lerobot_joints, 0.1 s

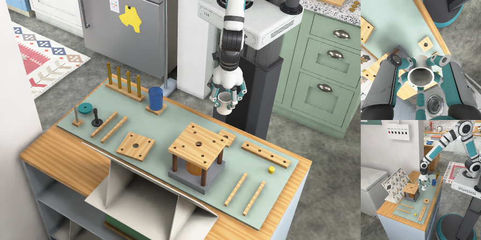R joints -38 22 117 0 41 -65, 420 289 248, -1 0 -100, -24 97 0, 49, tips 0 -31 146, 30 -9 146, 19 27 146, -20 27 147, -31 -10 146. Torso joints 878. Base. Camera 1360 1018 1333, -50 -50 -71, -72 69 2
{"j1.pos": -38.5, "j2.pos": 21.7, "j3.pos": 117.1, "j4.pos": 0.3, "j5.pos": 41.5, "j6.pos": -65.4, "grip.pos": 31, "thumb_x.pos": 0.0, "thumb_y.pos": -30.9, "thumb_z.pos": 146.5, "index_x.pos": 29.9, "index_y.pos": -9.3, "index_z.pos": 146.1, "middle_x.pos": 18.7, "middle_y.pos": 26.7, "middle_z.pos": 146.4, "ring_x.pos": -19.7, "ring_y.pos": 26.8, "ring_z.pos": 147.0, "little_x.pos": -30.6, "little_y.pos": -10.2, "little_z.pos": 146.3, "t1.pos": 878.1, "forward.pos": 0.0, "left.pos": 0.0, "turn_left.pos": 0.0}

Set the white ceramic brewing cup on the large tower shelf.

{"j1.pos": -36.9, "j2.pos": 24.8, "j3.pos": 112.0, "j4.pos": 0.2, "j5.pos": 43.5, "j6.pos": -66.9, "grip.pos": 21, "thumb_x.pos": 0.0, "thumb_y.pos": -17.1, "thumb_z.pos": 140.5, "index_x.pos": 14.7, "index_y.pos": -2.6, "index_z.pos": 139.8, "middle_x.pos": 5.9, "middle_y.pos": 12.5, "middle_z.pos": 138.3, "ring_x.pos": -6.9, "ring_y.pos": 9.0, "ring_z.pos": 137.8, "little_x.pos": -13.5, "little_y.pos": -3.9, "little_z.pos": 139.1, "t1.pos": 878.1, "forward.pos": 0.1, "left.pos": 0.0, "turn_left.pos": 0.0}
